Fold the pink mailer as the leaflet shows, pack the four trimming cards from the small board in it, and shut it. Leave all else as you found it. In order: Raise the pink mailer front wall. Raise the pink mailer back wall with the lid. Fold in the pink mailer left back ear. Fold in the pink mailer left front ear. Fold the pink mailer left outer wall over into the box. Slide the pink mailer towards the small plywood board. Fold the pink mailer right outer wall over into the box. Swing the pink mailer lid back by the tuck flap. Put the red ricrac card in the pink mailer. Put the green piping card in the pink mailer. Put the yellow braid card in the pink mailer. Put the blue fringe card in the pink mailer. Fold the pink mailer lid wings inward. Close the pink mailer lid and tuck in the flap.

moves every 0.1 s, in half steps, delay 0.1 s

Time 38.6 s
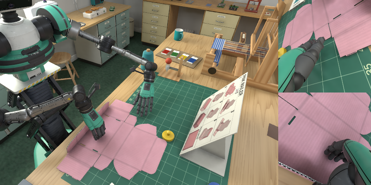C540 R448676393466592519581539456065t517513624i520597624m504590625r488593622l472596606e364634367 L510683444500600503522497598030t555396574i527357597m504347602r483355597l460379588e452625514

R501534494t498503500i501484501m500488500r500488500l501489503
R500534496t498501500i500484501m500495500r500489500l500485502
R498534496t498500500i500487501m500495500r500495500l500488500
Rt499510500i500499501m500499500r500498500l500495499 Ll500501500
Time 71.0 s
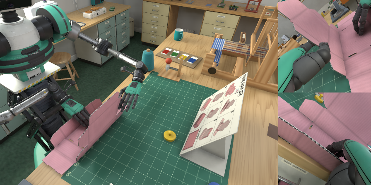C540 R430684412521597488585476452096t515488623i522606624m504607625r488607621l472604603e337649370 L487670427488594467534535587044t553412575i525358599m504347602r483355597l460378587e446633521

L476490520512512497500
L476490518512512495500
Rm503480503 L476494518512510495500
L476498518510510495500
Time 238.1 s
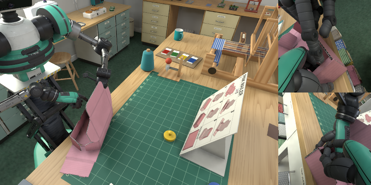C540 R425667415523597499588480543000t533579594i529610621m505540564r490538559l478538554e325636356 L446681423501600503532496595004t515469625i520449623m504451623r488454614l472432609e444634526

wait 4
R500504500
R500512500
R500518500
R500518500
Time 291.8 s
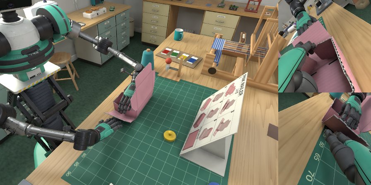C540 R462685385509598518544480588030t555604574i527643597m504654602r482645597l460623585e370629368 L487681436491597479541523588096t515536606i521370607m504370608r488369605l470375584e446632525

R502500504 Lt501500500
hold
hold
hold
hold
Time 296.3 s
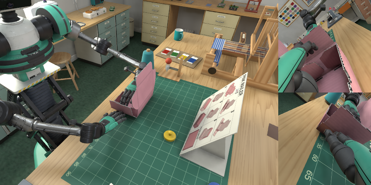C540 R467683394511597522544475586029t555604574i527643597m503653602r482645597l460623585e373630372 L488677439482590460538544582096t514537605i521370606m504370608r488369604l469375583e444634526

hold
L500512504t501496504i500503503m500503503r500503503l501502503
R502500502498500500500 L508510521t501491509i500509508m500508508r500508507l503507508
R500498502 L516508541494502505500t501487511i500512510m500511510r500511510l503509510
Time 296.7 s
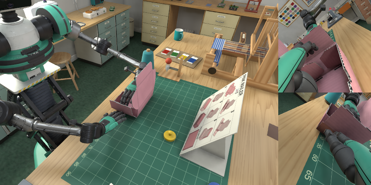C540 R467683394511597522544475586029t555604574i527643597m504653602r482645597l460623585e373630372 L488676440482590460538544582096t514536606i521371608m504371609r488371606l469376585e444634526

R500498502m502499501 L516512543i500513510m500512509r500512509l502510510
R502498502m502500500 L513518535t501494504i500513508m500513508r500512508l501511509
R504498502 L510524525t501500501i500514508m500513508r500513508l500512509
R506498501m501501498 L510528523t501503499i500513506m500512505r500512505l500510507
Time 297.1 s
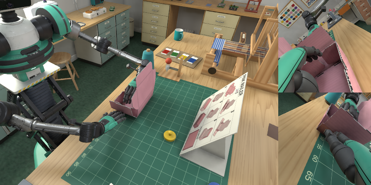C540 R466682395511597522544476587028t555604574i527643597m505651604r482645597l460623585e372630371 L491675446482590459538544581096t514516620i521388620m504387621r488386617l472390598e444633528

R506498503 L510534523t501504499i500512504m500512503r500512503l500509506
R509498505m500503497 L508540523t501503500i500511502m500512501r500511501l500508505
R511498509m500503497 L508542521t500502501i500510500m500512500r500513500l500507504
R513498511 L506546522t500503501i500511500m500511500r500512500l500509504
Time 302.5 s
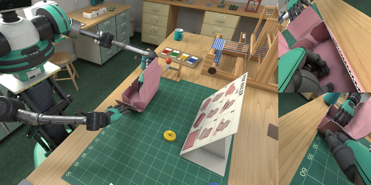C540 R471676401510598519544479587028t556604574i527643597m504650606r482645597l460623585e377627373 L508680471496599490542511590022t516471624i521434625m504434625r488433622l472431609e449624529

Rt519446533i496478519m500481512r502486512l502498504 Lt498505502
Rt492420545i495470521m500466517r504475519l506491510 Lt498505502
Rt447410535i497479513m500464513r504475516l510484515 Lt498506502
Rt443434517i498484509m500479506r503477511l508488511 L498522500
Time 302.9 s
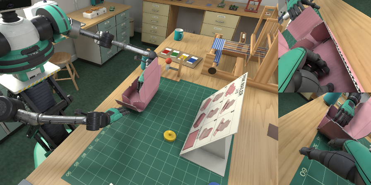C540 R471676401510598519544479587065t568540615i522617619m504623622r485626613l464617592e377627373 L508680470496599490542511590023t516471624i521434625m504434625r488433622l472431609e449624529

Rt464464502m500489502r501485506
Rt489486497l502495503
Rt493495498r500497501 Lt498506501
Rt494502500i500497501m500498499r500498500l502497502
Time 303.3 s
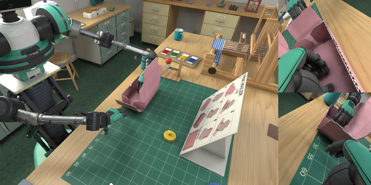C540 R471676401510598519544479587096t521489624i521606624m504607626r487608621l471606601e377627373 L507680470496599490542511590023t515472624i521434625m504434625r488433622l472431609e449624529

R506502503t495509501i500488502m500493500r500493500l501495503
R509504507502500500500t498514501i500483501m500488500r500488500l501491505
R514504517504500500500t500514500m500488500r500488500 Lt497506501
R516506523506500497500t500511500i500489500m500489500r500488500
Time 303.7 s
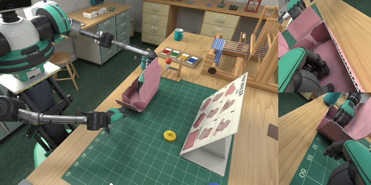C540 R472676402510598519544478587079t515500625i521591625m504597626r487598621l472598605e377627374 L507680470496599490542511590023t515472624i521434625m504434625r488433622l472431609e449624529

R519506526506500497500t500510500m500488500r500488500l500494503e513496515
R519506526506500497500i500494500m500489500r500489500l500492503 Lt497507501
R519506526504500498500m500495500r500495500l500490502
R517508529504500500500i500499500m499500500r500497500l500495501
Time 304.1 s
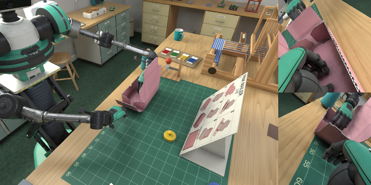C540 R475677407512597523543474586056t515511624i521583625m504583625r487583621l472589609e380626377 L507680470496599490542511590024t515472624i521434625m504434625r488433622l472431609e449624529

R517506527504500500500t500511499i500495500m500498499r500499500l500497499
R517504527504500498500t500499500i500499500m500499500l500504498
R517504527504500498500t500498500m500498500l499502499
R517502527504500498500t500495500i500502500l500500499
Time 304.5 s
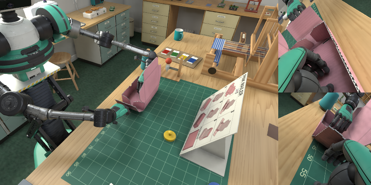C540 R477678413513596526543471586050t515515624i521580625m504582625r487582621l473585609e382627381 L507680470496599490542511590024t515472624i521434625m504434625r488433622l472431609e449624529

R517498527506500497500l500498500
R517496529506502497500
R517494527506502497500
R517490527506500497500 Lt497507502
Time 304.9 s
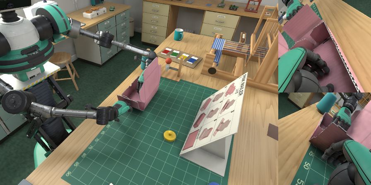C540 R480677418515594529543467584054t515512624i521581625m504581625r487582621l473584609e384627384 L507680470496599490542511590024t515473624i521434625m504434625r488433622l472431609e449624529

R514490521
R513492515502500500500
R509496509502500500500
R506500503m500501500
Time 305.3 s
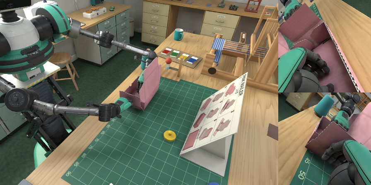C540 R482675422516594532542465583054t515512624i521581625m504581625r487582621l473584609e386626387 L507680470496599490542511590024t515472625i521434625m504434625r488433622l472431609e449624529

hold
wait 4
R506504499 Lt498508500
Rm501501500
hold
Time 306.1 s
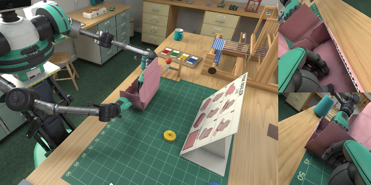C540 R482675422516593532542464583054t515512624i521581625m504581625r487582621l473584609e386626387 L507680470496599490542511590024t515473624i521434625m504434625r488433622l472431609e449624529

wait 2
Lt497507502
R502502500m499502500 L498522500 B500501500
R502502496 L498522498 B500502500
R501502494 L498522496 B500504500
R499502492 L495522492 B499505500
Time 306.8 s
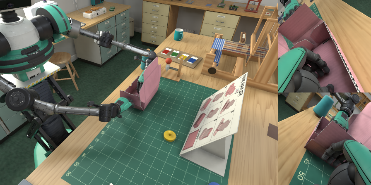C540 R482675422516593532542464583054t515512624i521581625m504582625r487582621l473584609e386626388 L507680470496599490542511590025t515473624i521434625m504434625r488433622l472431609e449624530

R499502488 L495522490 B499507500
R497502486 L493522489 B499508500
R495500484 L491522485 B500509500
R494502482m500500501 L490522483 B499510500
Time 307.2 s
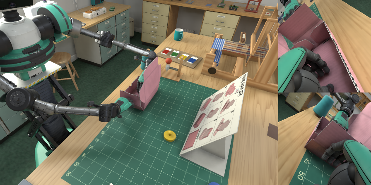C540 R482675422516593532542464583054t515512624i521581625m504582625r487582621l473584609e386627388 L507680470496599490542511590024t515473624i521434625m504434625r488433622l472431609e450624532

R494502478 L488522481 B499512500
R492504477 L488522477 B499513500
R490502477 L488524477t498506501 B499514500
R490504475 L488524475 B499515500
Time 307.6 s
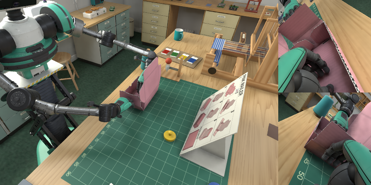C540 R482675422516593532542464583054t515512624i521581625m504582626r487582621l473584609e386628389 L507680470496599490542511590024t515473624i521434625m504434625r488433622l472431609e452625536

R489502473m501500499 L485524473 B499516500
R489502473 L483522473 B499516500
R489502471e486498477 L483522471e498508496 B499517500
R487502469 L483522469t497506501 B499517500
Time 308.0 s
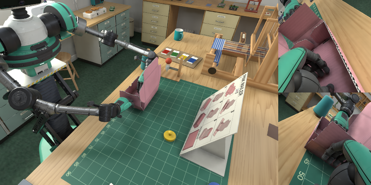C540 R482675422516593532542464583054t515512624i521581625m504581625r487582621l473584609e386629391 L507680470496599490542511590024t515473624i521434625m504434625r488433622l472431609e455626540

R489502467m500501500 L483522469 B499518500
R489502467 L483522469 B498518500
R487502467m499501500 L483522469t497505501 B498518500
R487502469 L483522469 B498518500
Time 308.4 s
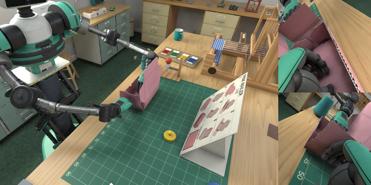C540 R483675422516593532542464583054t515512624i521581625m505581625r487582621l473584609e387629394 L507680470496599490542511590024t515473624i521434625m504434625r488433622l472431609e458627545

R485502467 L483522467 B499518500
R487502467 L483522467 B499518500
R487502469 L483522469 B499517500
R489502469 L483522469 B499517499
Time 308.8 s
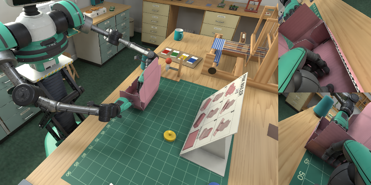C540 R482675422516593532542464583054t515512624i521581625m504581625r487582621l473584609e387629397 L507680470496599490542511590024t515473624i521434625m504434625r488433622l472431609e461628550

R487502471 L483522471 B499517499
R489502471 L485522471 B499516500
R489502473 L487524473t498504501 B499515500
R492502475 L488522475 B499514500
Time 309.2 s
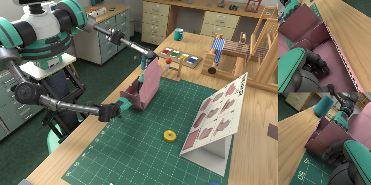C540 R482675422516593532542464583054t515512624i521581625m504581625r487582621l473584609e387629400 L507680470496599490542511590024t515473624i521434625m504434625r488433622l472431609e465629553

R492504475m500501501 L488522477t497504501 B499513500
R494502478 L488522479 B499512500
R494502480 L488522481 B499511500
R494502482 L490522483 B499510500
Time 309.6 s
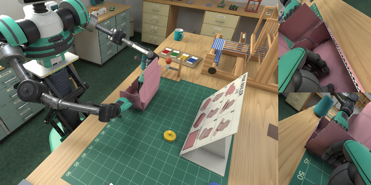C540 R483675422516593532542464583054t515512624i521581625m504582626r487582621l473584609e388629403 L507680470496599490542511590024t516473624i521434625m504434625r488433622l472431609e467630556

R495502484m501501500 L493524487 B499508500
R497502486 L493522489t497504501 B499507500
R499502490 L495522490 B500505500
R499502492 L495522492 B500504500
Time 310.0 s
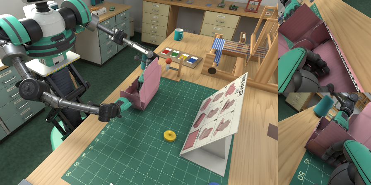C540 R482675422516593532542464583054t515512624i521581625m504581626r487582621l473584609e389629406 L507680470496599490542511590024t515472624i521434625m504434625r488433622l472431609e469630557

Rm500501499
hold
hold
R504500502m499501500 L502502498500500500500
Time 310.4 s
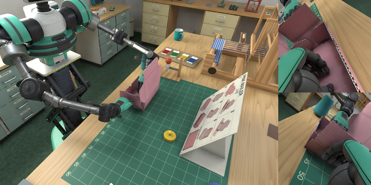C540 R482675422516593532542464583054t515512624i521581625m505581625r487582621l473584609e389629406 L507680470496599490542511590024t515472624i521434625m504434625r488433622l472431609e469631558

R509498507502500500500
R511492515
R510488521502500498500 Lt500501500
R508484521502500498500 Lt500500501
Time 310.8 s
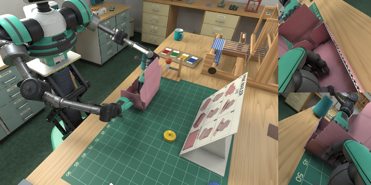C540 R484674423516593533542463583054t515512624i521581625m504581625r487582621l473584609e389629407 L508679470496599491542510590027t513475625i521434625m504434625r488433622l472431609e469630558

R508484519 Lt500499500
R510482517504500500500m500501501 Lt501499500
R510482517
R509482515504500498500 Lt502498499
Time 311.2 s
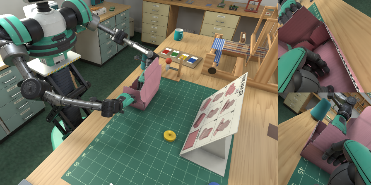C540 R485671427517592534542462582054t515512624i521581625m504581625r487582621l473584609e390629407 L508679470496599490542510590026t513475625i521434625m504434625r488433622l472431609e469630558

R507480515504500498500
R507480515504500498500
R508480517504500498500 Lt502498500
R512484519 Lt503498500
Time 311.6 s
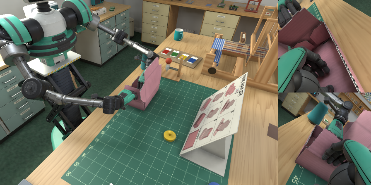C540 R487667430518591537541459581054t515512624i521581625m504581626r487582621l473584609e390629407 L508680470496599490542510590025t514474624i521434625m504434625r488433622l472431609e469631558

R512488523m501502500 Lt503497500
R514492525
R512496525
R512502525498500502500
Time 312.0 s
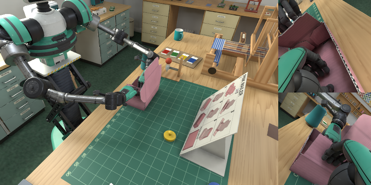C540 R489664435519591538541458581053t515512624i521580625m504581626r487582621l473584609e392629409 L508680470496599490542510590024t515473624i521434625m504434625r488433622l472431609e469631558

R511508527494500503500i500502500
R512514525486500505500i500503500 L500502500
R510520523481500510500m499502500
R510522519475500512500
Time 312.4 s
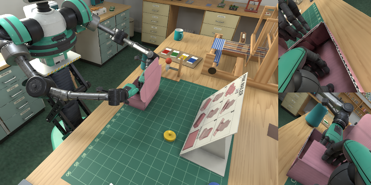C540 R492665439518592534542462582053t515512624i521581625m505580625r487582621l473584609e394629411 L508680470496599490542510590024t515472624i521434625m504434625r488433622l472431609e469631558

R507522515473500515500i500499500
R505516510477500512500
R503512506483500510500 Lt501500500
R500508502490500505500
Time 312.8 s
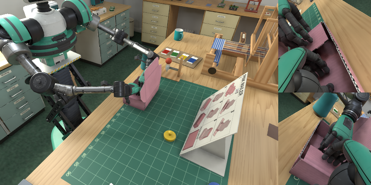C540 R493669442509598519544479587055t515512624i521582625m504582625r487582621l473584609e398625412 L508680470496599490542511590023t515472624i521434625m504434625r488433622l472431609e469631558

Rm500500501
Lt501501500
hold
Rm500499500
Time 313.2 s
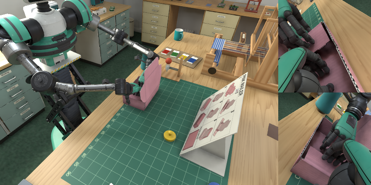C540 R493670442507599515545484588055t515512624i521581625m504583625r487582621l473584609e399625413 L508680470496599490542511590023t515472624i521434625m504434625r488433622l472431609e469631558

R500504498498500500500t500505500i500495500m501500500r500495500l500496500
R500506498496500502500
R502508498496498502500t500505500i500501500r500495500l500496500
R502510498494498503500t500504500i500501500r500495500l500496500 Lt500501500
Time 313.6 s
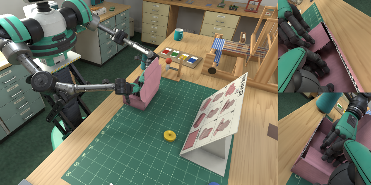C540 R493670442507599514545485588051t515515624i521580625m504583625r487578621l473581609e399625413 L508680470496599490542511590023t515472624i521434625m504434625r488433622l472431609e469631558

R502514496492498505500t500504500r500495500l500496500
R502516496492498505500m499500500r500500501l500496500
R502516496492498505500t500503500r500501500l500496500
R502516496490500505500t500503500l500495500 Lt501501500
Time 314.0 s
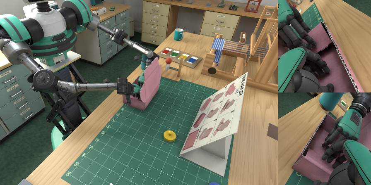C540 R493672442504599510544490589047t515520624i521581625m504583625r488575622l472576609e401623414 L508680470496599490542511590024t515472624i521434625m504434625r488433622l472431609e469631558

R502514496490500505500t500503500l500496500 Lt501502501
R502516498490500505500t500503500l500495500
R500516498492500505500t500503500l500495500
R500516498494502503500t500503500l500495500e502494500
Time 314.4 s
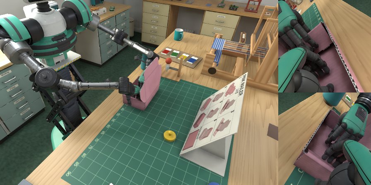C540 R494674441501600504543496590044t515523624i521581625m504583625r488577621l472570609e403622416 L508680470496599490542511590024t515472624i521434625m504434625r488433622l472431609e469631558

R500514496496502502500t500503500l500499500 Lt500502500
R500510496t500503500
R498508498t500503500
R498506498t500503500
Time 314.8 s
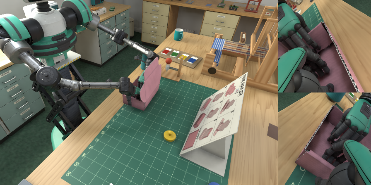C540 R494677441500600500544500590040t515527624i521581625m504583625r488577621l472568609e404621416 L508680470496599490542511590024t515472624i521434625m504434625r488433622l472431609e469630558

Rt500503500
Rt499503500
Rt499503500 Lt500502501
hold
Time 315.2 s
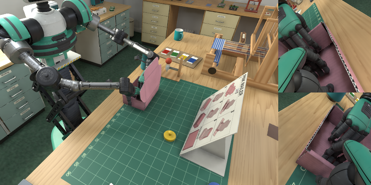C540 R493677441500600500544500590037t515530624i521581625m504583625r488577621l472569609e403622416 L508680470496599490542511590024t515473624i521434625m504434625r488433622l472431609e469630558

Rt500502500
Rt500502500
Rt500503500
hold
Rt500503500
Rt500501499i500498500m500499500l500510500
Rt501506498i500496500m500498500r500499500
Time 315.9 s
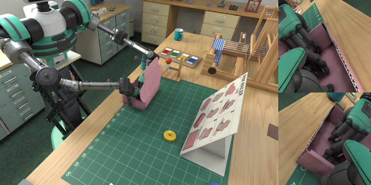C540 R493677441500600500544500590032t515534625i521581625m504583625r487577621l472569609e403622416 L508680470496599490542511590024t515473625i521434625m504434625r488433622l472431609e469630558

Rt501510496i500493499m500496499
Rr500498500l500502500
Rt501509497r500498500
Rr500498500
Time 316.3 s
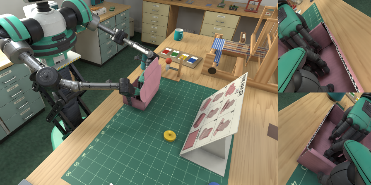C540 R493678441500600500544500590025t515538623i521577625m504579624r488576621l472578609e403622416 L508680470496599490542511590024t515473625i521434625m504434625r488433622l472431609e469630558

R502498502t501507498i500496500r500498500 Lt500502500
Rr500497500l500501500
Rt501512496i500493500m500498500
Rt502521490i500488498m500495499l501500500
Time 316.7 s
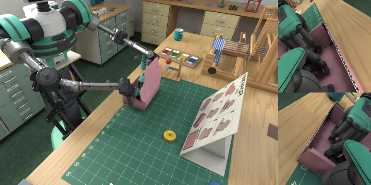C540 R493678441500600501544500590024t515539623i521576625m504579624r487575622l472579610e403622416 L508680470496599490542511590025t515474625i521434625m504434625r488433622l472431609e469630558

Rt503523490i499488498r500499499
Rt503522490i499487497m500494499r500494499
Ri499486497 Lt500499500
Rt502520491i500486497l499500500 Lt500498499
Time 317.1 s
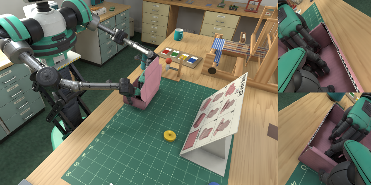C540 R493678441500600501544500590016t515543622i521574625m504575624r487573621l473579610e403622416 L508679470496599490542510590026t515475625i521434625m504434625r488433622l472431609e469630558

Rt502520491r501495499
Rt502520491i500488497m501497500r501495499 Lt500497499
Ri500487497r500495499
Rm500497499r500495499
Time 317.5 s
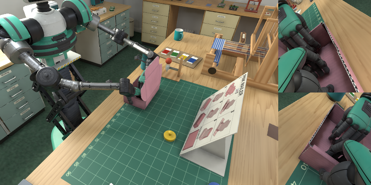C540 R493678441500600501544500590011t516546621i521571624m504572624r488570621l472579610e403622416 L508680470496599490542510590025t515474624i521434625m504434625r488433622l472431609e469630558

Rm500497499r500495499 Lt500498500
Rt502517492i499488497m500497499r500495499 Lt500498501
Rm500498500
hold
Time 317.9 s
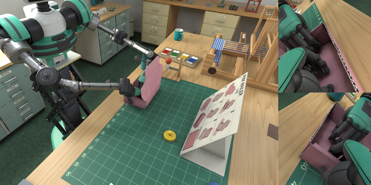C540 R493678441500600501544500590005t515548621i521568624m504569623r488568621l472579610e403622416 L508679470496599490542510590024t515473624i521434625m504434625r488433622l472431609e469630558

Rm500498500r501496499 Lt500498500
Rr501495499
Rt502516493 L498494500
L498484500
Ri500489497 L500464500498498502500
Ri500487497m500497500 L500450500t500501500
